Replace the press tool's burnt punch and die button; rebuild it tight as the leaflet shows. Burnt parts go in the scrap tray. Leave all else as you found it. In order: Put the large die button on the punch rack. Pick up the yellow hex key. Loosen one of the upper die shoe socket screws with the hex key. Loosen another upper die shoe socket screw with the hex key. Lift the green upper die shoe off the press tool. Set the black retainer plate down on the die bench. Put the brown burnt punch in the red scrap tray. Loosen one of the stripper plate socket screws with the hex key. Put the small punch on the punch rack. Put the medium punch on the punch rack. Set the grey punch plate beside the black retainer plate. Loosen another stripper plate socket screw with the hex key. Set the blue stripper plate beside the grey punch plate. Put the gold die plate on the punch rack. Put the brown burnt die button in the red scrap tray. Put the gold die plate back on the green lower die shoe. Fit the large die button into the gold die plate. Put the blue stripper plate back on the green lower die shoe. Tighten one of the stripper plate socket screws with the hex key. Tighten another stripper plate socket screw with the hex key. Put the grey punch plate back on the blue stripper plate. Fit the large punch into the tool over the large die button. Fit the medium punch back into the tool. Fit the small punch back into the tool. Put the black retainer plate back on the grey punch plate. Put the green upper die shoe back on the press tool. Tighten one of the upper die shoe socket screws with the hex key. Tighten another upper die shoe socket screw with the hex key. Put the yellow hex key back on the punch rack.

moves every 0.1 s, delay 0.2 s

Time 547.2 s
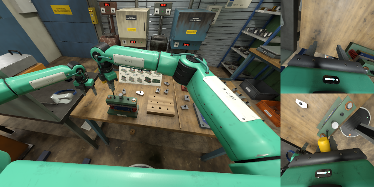C546 R460599354500600500558500419019e549550328 L409627367500600500600500503068e358561291 E503546

R501500499500555499500
R501501499500556499500
R501501499500556500500
R501500499501555500500
R501500499500555500500
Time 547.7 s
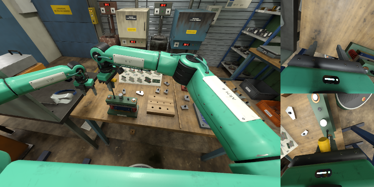C546 R460599354500600500460500408019e549549327 L409627367500600500600500503068e358561291 E503546

R500500499500556500500
R500500499501556500500
R500501499501555500500
R501501499501555500500
R501501499500556500500
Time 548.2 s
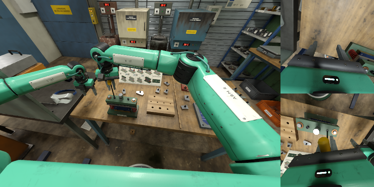C546 R460599354501600500401501487019e549547327 L409627367500600500600500503068e358561291 E503546

R501501500500555500500
R501501499500555500500
R501501499501556500500
R501501499500556500500
R501501499500552500500
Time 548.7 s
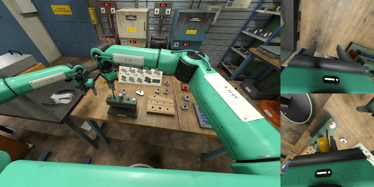C546 R460599354500600500437500577019e549546327 L409627367500600500600500503068e358561291 E503546

R501501499500533500500
R500500498500512500500
hold
hold
R501495498500494501500
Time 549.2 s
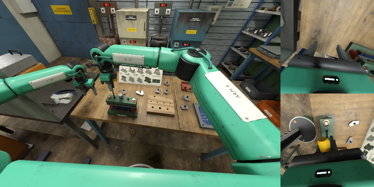C546 R460599354500600501503499600019e549544327 L409627367500600500600500503068e358561291 E503546

R501490498500485501500
R501490499500469500500
R501495499500454500500
R501499498500447500500
R502500498501446501500
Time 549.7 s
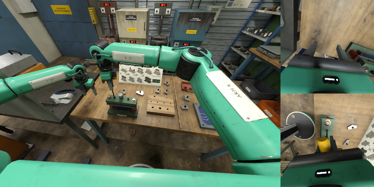C546 R460596354500600501479499598019e549543327 L409627367500600500600500503068e358561291 E503546

R502499498501446501500
R502498499500446500500
R501498498500446500500
R501499498501445500500
R501500499501446500500
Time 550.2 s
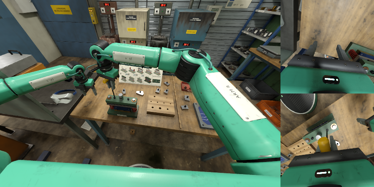C546 R460596354500600500407500536019e549545327 L409627367500600500600500503068e358561291 E503546

R502499499500446500500
R501499499500446501500
R501499499500445501500
R501499498500445500500
R501499498500446500500
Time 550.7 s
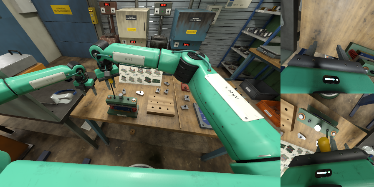C546 R460597353500600501419501441019e550547327 L409627367500600500600500503068e358561291 E503546

R501499499500446501500
R502499499500446501500
R502499499501446500500
R501499499501445500500
R500499498500445500500
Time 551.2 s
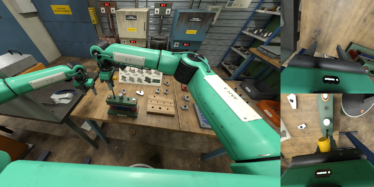C546 R460597353500600500507500400019e550548327 L409627367500600500600500503068e358561291 E503546

R501499498500446500500
R501499499500446500500
R502499499500445500500
R501499498500445501500
R501499499500445501500
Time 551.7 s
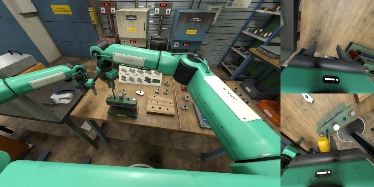C546 R460597353501600501588500453019e549549327 L409627367500600500600500503068e358561291 E503546

R501499499500446500500
R501499499501449500500
R501499498501468500500
hold
R502498499500498500500
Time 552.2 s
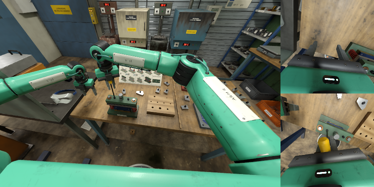C546 R460597353500600500588500548019e549550327 L409627367500600500600500503068e358561291 E503546

hold
hold
R501504498
R500508498
hold
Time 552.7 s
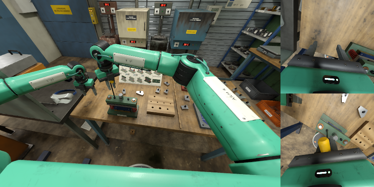C546 R460597353500600501582500557019e550550328 L409627367500600500600500503068e358561291 E503546

R501501499
hold
hold
R501500499500523500500
R501500499500546500500
R501500499500555500500
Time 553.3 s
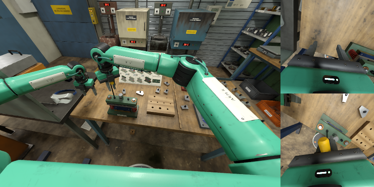C546 R460599353500600501582499557019e549551328 L409627367500600500600500503068e358561291 E503546

R501500499500555500500
R501500500500556500500
R500500500500557500500e496505500
R500500500501556500500
R501500500501556500500
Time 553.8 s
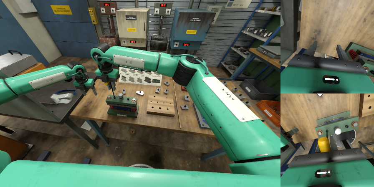C546 R460599353500600500595500468019e549551328 L409627367500600500600500503068e358561291 E503546

R502500500501556500500
R502500500500556500500
R501500499500556500500
R501500499500556499500
R501500499500556499500
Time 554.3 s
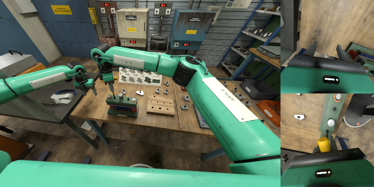C546 R460599354500600500521500402019e549551328 L409628367500600500600500503068e358561291 E503546

R501500499500555500500
R501500499501555500500
R501500499501556500500
R500500499500556500500
R500500499500555500500
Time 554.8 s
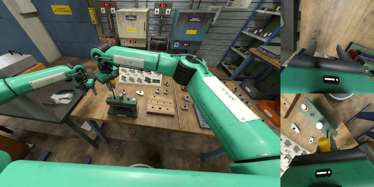C546 R460599354501600500427501432019e549550328 L409628367500600500600500503068e358561291 E503546

R500500499501555500500
R501500499501556500500
R501500499501555500500
R501500500500555500500
R501501500500555500500
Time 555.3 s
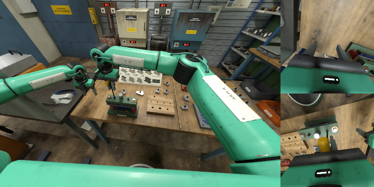C546 R460600354501600500404501527019e549548327 L409628367500600500600500503068e358561291 E503546

R501501499501556500500
R501500499501556500500e498501500
R501500499500552500500
R501500499500532500500
R501500499500512500500
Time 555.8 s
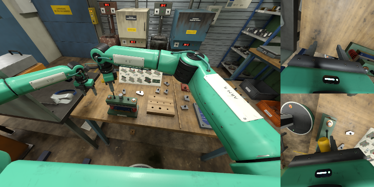C546 R460599354500600501474499596019e549547327 L409628367500600500600500503068e358561291 E503546

hold
hold
R501495498500494500500
R501490498500485500500
R501490498500469500500
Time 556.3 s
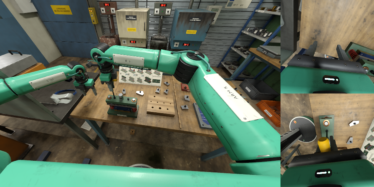C546 R460599354500600501503499600019e549547327 L409627367500600500600500503068e358561291 E503546

R501495498500454501500
R501499498500447501500
R501499499501446500500
R501499498501446500500
R501499498501446500500
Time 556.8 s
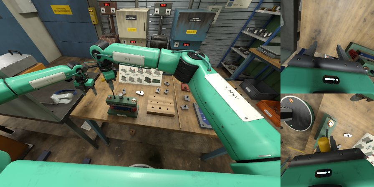C546 R460597354500600500443500582019e549547327 L409627367500600500600500503068e358561291 E503546

R502499498500446501500
R502498498500446501500
R502499499500446500500
R501499499501446500500
R500499499500445500500
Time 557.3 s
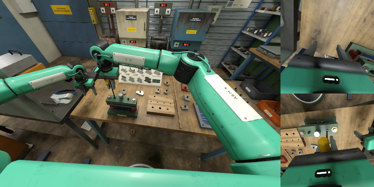C546 R460597353500600501400500497019e550548327 L409627367500600500600500503068e358561291 E503546

R501499499500445500500
R501499498500446501500
R502499498500446501500
R502499499500446501500
R501499499501445500500
